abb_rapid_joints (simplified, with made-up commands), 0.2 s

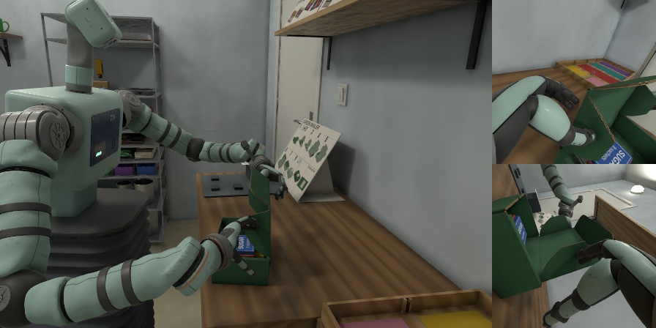R joints 13 37 8 101 125 -69 -74, 507 -262 916, 64 44 -63, 5 79 61, 81, tips 12 -10 103, 18 90 104, 4 90 106. L joints 52 35 -39 89 100 -46 48, 549 -12 949, -28 -83 -48, -94 33 -1, 45, tips 13 -11 105, 18 -68 106, 4 -68 105. Torso joints 230. Camera 490 -896 1276, 0 96 -27, 100 1 2
T_ROB_R: MoveAbsJ [13.3,37.4,8.3,100.7,125.1,-68.6,-73.9], v10, fine, tool0;
T_ROB_R: g_MoveTo 80.6;
T_ROB_R: Set_thumb [12.5,-10.5,103.2];
T_ROB_R: Set_index [17.9,90.5,103.7];
T_ROB_R: Set_middle [3.8,90.2,105.6];
T_ROB_L: MoveAbsJ [52.2,35.4,-38.7,88.7,100.4,-46.3,47.6], v10, fine, tool0;
T_ROB_L: g_MoveTo 44.8;
T_ROB_L: Set_thumb [13.3,-10.8,104.7];
T_ROB_L: Set_index [17.7,-68.0,105.5];
T_ROB_L: Set_middle [3.5,-68.5,105.1];
Set_torso [229.9];

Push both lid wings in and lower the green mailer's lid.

T_ROB_R: MoveAbsJ [12.7,37.1,8.3,101.4,124.9,-68.4,-74.0], v20, fine, tool0;
T_ROB_R: Set_thumb [12.5,-10.1,103.0];
T_ROB_R: Set_index [18.7,94.6,102.4];
T_ROB_R: Set_middle [4.4,90.4,105.0];
T_ROB_L: MoveAbsJ [51.1,35.3,-38.5,90.1,98.4,-44.8,46.6], v30, fine, tool0;
T_ROB_L: g_MoveTo 45.2;
T_ROB_L: Set_thumb [14.3,-10.1,104.5];
T_ROB_L: Set_index [17.6,-68.5,105.4];
T_ROB_L: Set_middle [3.6,-68.2,105.1];
